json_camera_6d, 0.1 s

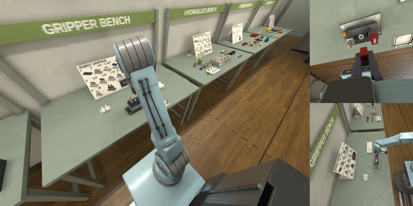R -151 -84 739, 0 68 73, 81 -43 40, 15. Base. Camera 666, 0 -68 -73
{"arm": {"position": [-0.151, -0.084, 0.739], "rotation": [-0.585, -0.592, 0.554, 0.811, -0.430, 0.397], "gripper": 0.015}, "base": [0.000, 0.000, 0.000]}

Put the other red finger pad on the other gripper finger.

{"arm": {"position": [-0.181, -0.071, 0.734], "rotation": [-0.604, -0.585, 0.541, 0.797, -0.439, 0.416], "gripper": 0.000}, "base": [0.000, 0.000, 0.000]}
